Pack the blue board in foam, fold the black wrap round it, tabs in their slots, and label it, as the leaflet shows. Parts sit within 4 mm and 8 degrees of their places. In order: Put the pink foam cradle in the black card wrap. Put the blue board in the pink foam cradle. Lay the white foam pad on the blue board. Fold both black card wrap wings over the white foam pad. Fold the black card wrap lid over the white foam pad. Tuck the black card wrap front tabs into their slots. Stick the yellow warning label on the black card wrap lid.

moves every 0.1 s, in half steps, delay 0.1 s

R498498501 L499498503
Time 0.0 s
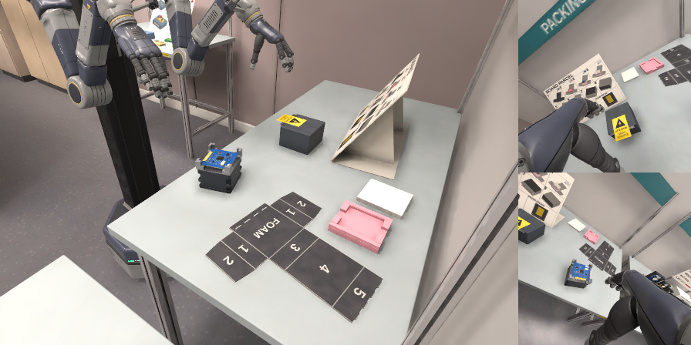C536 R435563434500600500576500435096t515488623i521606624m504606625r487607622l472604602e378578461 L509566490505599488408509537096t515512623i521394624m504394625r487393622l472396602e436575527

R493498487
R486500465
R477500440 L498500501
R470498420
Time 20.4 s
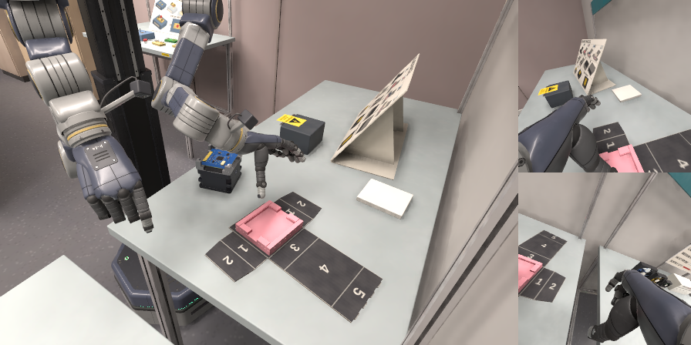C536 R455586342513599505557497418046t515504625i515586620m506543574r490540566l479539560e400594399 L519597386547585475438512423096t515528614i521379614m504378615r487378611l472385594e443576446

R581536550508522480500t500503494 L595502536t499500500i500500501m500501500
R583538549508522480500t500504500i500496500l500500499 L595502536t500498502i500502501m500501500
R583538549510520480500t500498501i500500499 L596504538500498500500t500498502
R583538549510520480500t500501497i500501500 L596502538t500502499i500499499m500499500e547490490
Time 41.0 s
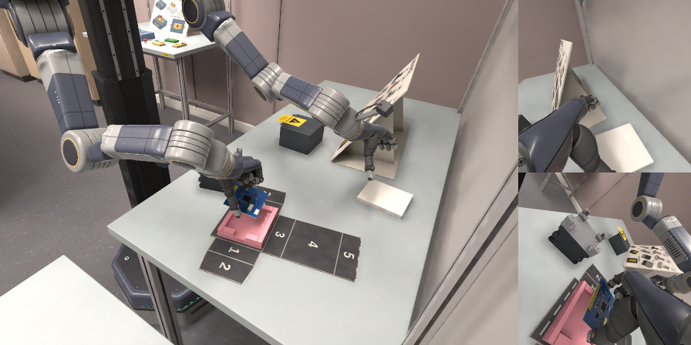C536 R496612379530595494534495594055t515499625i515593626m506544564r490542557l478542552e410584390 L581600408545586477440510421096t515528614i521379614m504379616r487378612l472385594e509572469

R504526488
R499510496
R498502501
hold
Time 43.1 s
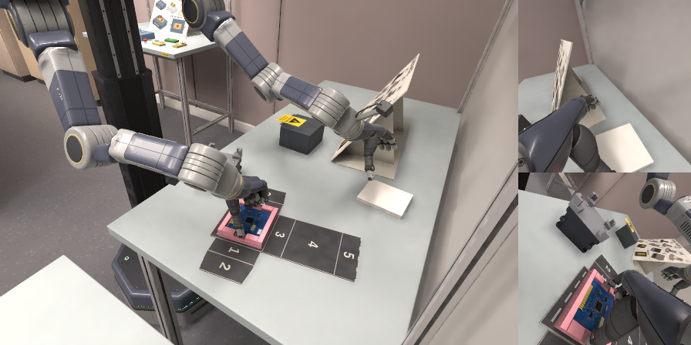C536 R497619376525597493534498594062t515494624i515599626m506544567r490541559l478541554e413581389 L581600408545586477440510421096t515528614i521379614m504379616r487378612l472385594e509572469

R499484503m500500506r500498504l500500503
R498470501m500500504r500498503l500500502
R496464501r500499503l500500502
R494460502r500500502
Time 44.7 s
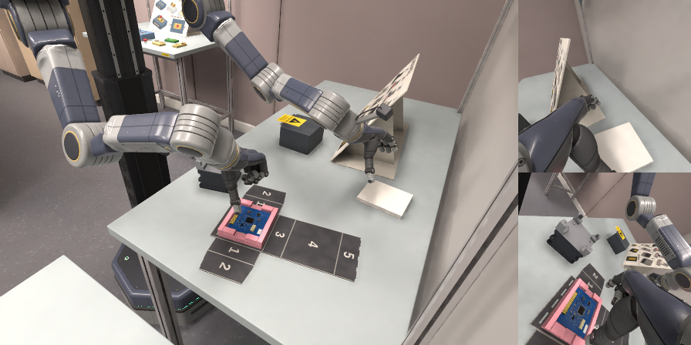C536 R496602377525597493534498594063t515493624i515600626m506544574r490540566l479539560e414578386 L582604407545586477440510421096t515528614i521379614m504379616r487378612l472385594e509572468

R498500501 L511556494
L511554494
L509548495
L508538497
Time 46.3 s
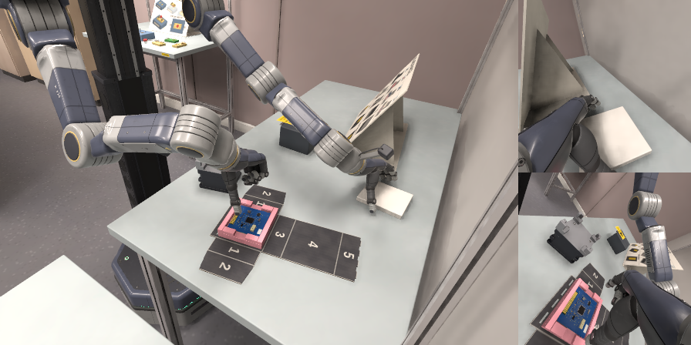C536 R496603377525597493534498594063t515493624i515600626m506544574r490540566l479539560e414578386 L587623405545586477440510421096t515528614i521379614m504379616r487378612l472385594e506568460

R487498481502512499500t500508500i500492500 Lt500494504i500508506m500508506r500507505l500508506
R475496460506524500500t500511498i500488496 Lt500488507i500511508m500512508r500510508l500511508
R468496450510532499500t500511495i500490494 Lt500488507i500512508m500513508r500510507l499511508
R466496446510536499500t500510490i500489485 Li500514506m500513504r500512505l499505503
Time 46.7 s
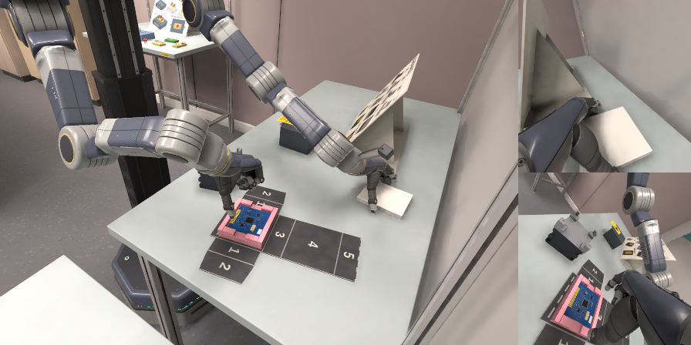C536 R492602370524597493548494588046t515505623i515587622m506544574r490540566l479539560e410580386 L587623405545586477440510421096t515518620i521389622m504390624r487387619l473397603e506568460

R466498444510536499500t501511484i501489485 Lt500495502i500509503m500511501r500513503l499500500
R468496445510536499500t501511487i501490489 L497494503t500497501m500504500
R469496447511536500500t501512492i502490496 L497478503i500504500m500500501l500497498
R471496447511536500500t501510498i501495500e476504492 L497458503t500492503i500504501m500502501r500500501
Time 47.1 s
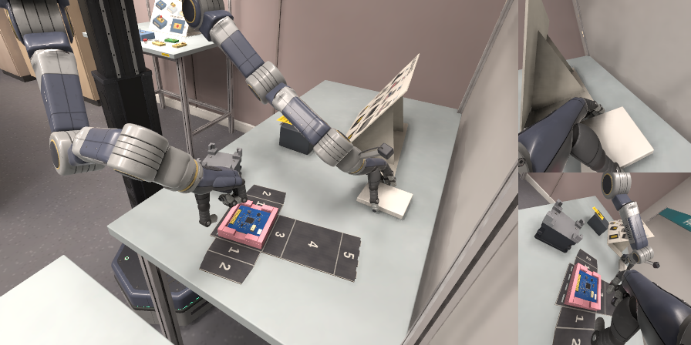C536 R486602359523597494567488573027t517517608i516575608m506544574r490540566l479539560e405583386 L587622405545586477440510421096t515516621i521398625m504397625r487398621l472397603e506568460

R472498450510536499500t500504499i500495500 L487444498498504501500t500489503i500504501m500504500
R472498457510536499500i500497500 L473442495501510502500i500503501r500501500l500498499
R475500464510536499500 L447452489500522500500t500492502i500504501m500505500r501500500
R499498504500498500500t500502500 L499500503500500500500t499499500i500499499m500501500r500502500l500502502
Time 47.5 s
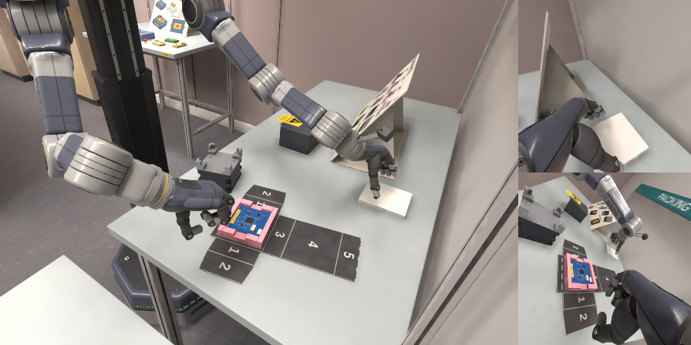C536 R480602349523597496585482550018t517523606i517568608m506544574r490540566l479539560e400585385 L583610403543586474436510424089t516506625i521403626m504400625r487399622l472393601e507571465

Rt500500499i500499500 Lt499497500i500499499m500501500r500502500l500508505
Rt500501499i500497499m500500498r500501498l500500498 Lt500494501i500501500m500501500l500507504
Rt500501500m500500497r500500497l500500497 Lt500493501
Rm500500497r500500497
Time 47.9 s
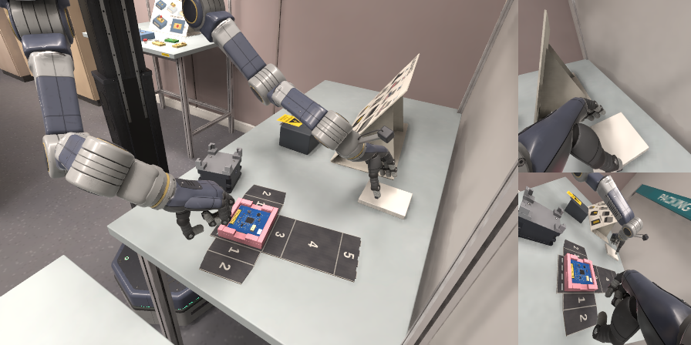C536 R481602350522597496582483554015t517525606i517566607m506544572r490540564l479539558e400585385 L584612404543587475437509423080t515499626i521405626m504403625r488401622l472400605e507571465

Rt500502500i500499500m500500497r500500497l500501498 Lt500507499i500496500m500497500r500499500l500499500
Rt501501501i500502501m500500502r500500502l500500502 L501506504495500493500t500516496i500487497m500489499r500491499l500493496
Rm500500504r500500502 L505518502492500484500t500522492i500480492m500481494r500482494l500488492
L507526502488500479500t500522490i500485492m500480491r500480490l500484488
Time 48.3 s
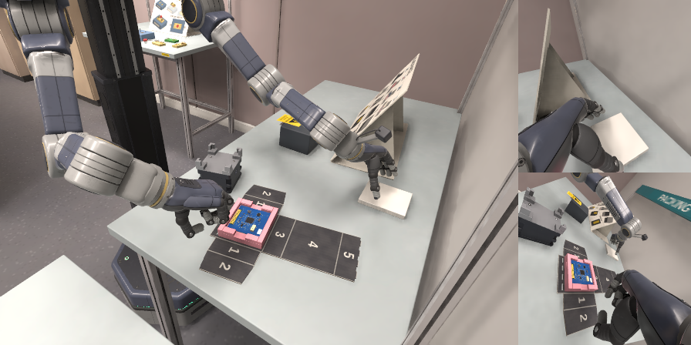C536 R480602350523597496582483554013t517526606i518566607m506543572r490540564l479539558e400585385 L585613404547584473438510422096t515509624i521396624m504395625r488395621l472397603e507572465

Rr500500502l500500501 L508526504487500475500t501515492i500487492m500488493r500487492
L507526502491500480500t498508495m500494496l499493494
L508526499494500489500t500502498l499496496
L508522497m500499499
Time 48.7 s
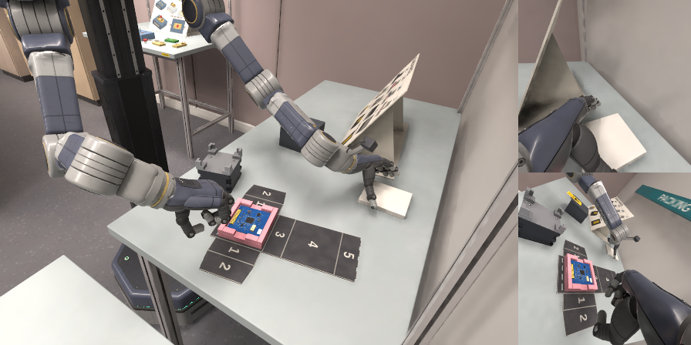C536 R480602350522597496582483554014t518526607i518567608m506544574r490540566l478539559e400585385 L587620403559574467439514422096t514527614i521380615m504379616r488378612l472384594e504576467

L506516498
L502508499
hold
hold
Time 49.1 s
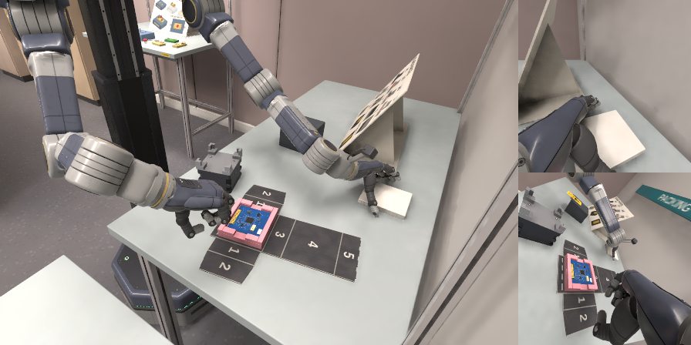C536 R480602350522597496582483554014t518526607i518567608m506544574r490540566l478539559e400585385 L588622403559574467439513422096t515527614i521380615m504379616r487378612l472384594e504575465

hold
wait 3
L501498502
hold
hold
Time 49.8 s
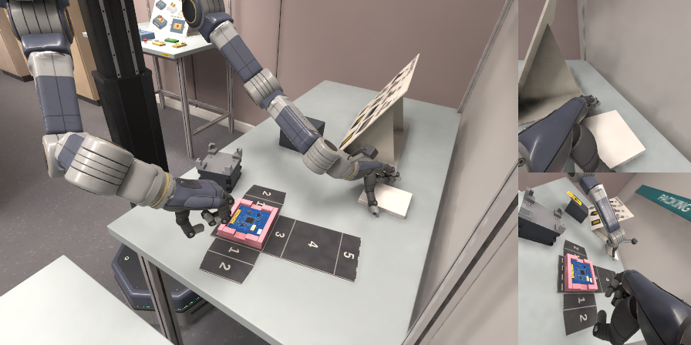C536 R480602350522597496582483554014t518526607i518567608m506544574r490540566l478539559e400585385 L589622403559574467440514422096t515527614i521380615m504379616r488378612l472384594e504575465

R496502495502514499500 L496498501t500499501i500502501m500501501r500502501l500502502
R493504487506526500500 Lt500492505i500511507m500510507r500510507l500509507
R491504486510532499500 Lt500488507i500512508m500512508r500512508l500511508
R491502486510534499500 Li500512507m500513507r500512507l500510507
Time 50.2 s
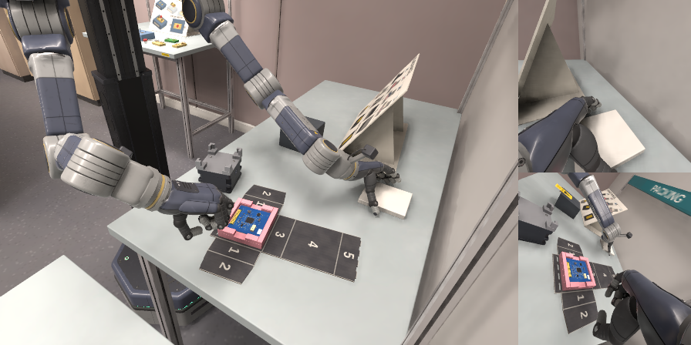C536 R480602348522597497588481543014t518526607i518567608m506544574r490540566l478539559e399586387 L588622402559574467439513422096t515523617i521385619m504384620r488384616l472390598e504575465

R489502487510534499500 Lt500494504i500514505m500513504r500513504l500503502
R492502488510534499500 L499494503t500496502i500506502m500511501r500511502l499499499
R492502488510534499500 L499476503t499502499m500504500r500505501
R492502488510534499500 L496456501t499500499i500502500m500500501r500506500l499501501
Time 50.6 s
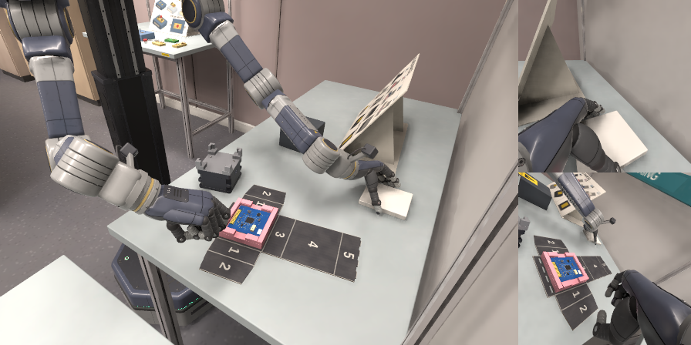C536 R478603345523597499596478517014t518526607i518567608m506544574r490540566l478539559e397590391 L588621402559574467439514422096t516517621i521398625m504397625r488399622l473396602e504575465

R490502489508534499500 L485444499499506498500t500490503i500505501m500500501l499502501
R490502489508534499500 L467442497499514498500t500488504i500505501m500502500
R490500489510534499500 L443454488500524500500m500502500r500501500l500498499e497532546
R492502488510534499500 L426466482500534500500t499492502m500503500r500503501l500496498e490536550
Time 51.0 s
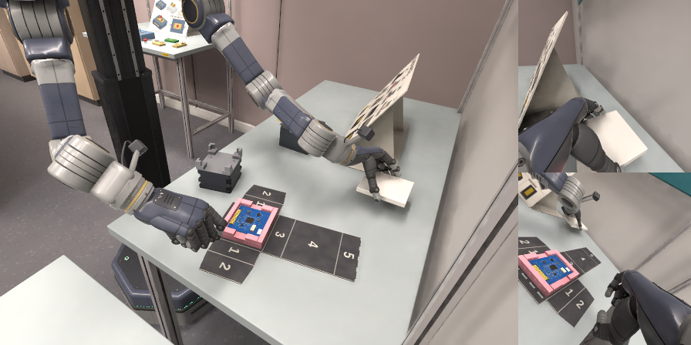C536 R476604342523597500597477490014t518526607i518567608m506544574r490540566l478539559e395593395 L583610401557573463434514426096t516514622i521403626m504396625r487399621l472398603e505578471

R492504488510532499500 L418474478500538500500t498494502m500504501e482538546
R492502488510532499500 L415476477500538500500l501500500e480534541
R489502487508534499500 L414480477500538500500r501503501l500501501e478530535
R489502487508534499500 L414484477500538500500e478526533
